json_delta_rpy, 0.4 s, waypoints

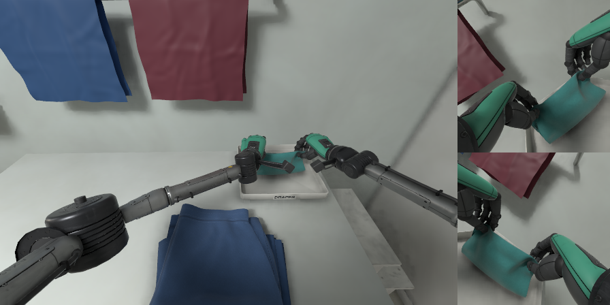R 717 -183 99, 49 27 -83, 78 28 55, 0, tips 17 43 123, 22 59 125, 4 57 125, -12 51 120, -28 54 109. L 697 -43 98, 53 -14 -83, -83 7 -55, 0, tips 16 -44 122, 20 -58 126, 4 -53 125, -12 -49 121, -27 -51 109. Base. Head 6 31. Camera 135 9 533, 79 8 -61, 10 -100 -1

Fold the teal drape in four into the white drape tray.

{"right": {"position": {"x": -21.0, "y": -1.2, "z": -20.9}, "rotation": {"roll": -0.3, "pitch": 3.5, "yaw": 0.3}, "thumb": {"thumb_x": 1.0, "thumb_y": 23.0, "thumb_z": -12.0}, "index": {"index_x": -1.1, "index_y": -15.2, "index_z": -6.6}, "middle": {"middle_x": 0.4, "middle_y": -8.4, "middle_z": -3.9}, "ring": {"ring_x": 0.0, "ring_y": -0.2, "ring_z": -0.1}}, "left": {"position": {"x": -22.1, "y": -2.1, "z": -21.2}, "rotation": {"roll": -0.4, "pitch": 3.4, "yaw": 0.5}, "thumb": {"thumb_x": 2.1, "thumb_y": -21.1, "thumb_z": -10.5}, "index": {"index_x": -0.5, "index_y": 18.4, "index_z": -7.5}, "middle": {"middle_x": 0.6, "middle_y": 6.4, "middle_z": -3.2}, "ring": {"ring_x": 0.0, "ring_y": 0.1, "ring_z": 0.0}, "little": {"little_x": 0.1, "little_y": 0.0, "little_z": 0.0}}, "base": {"forward": -0.1, "left": 0.0, "turn_left": 0.0}}
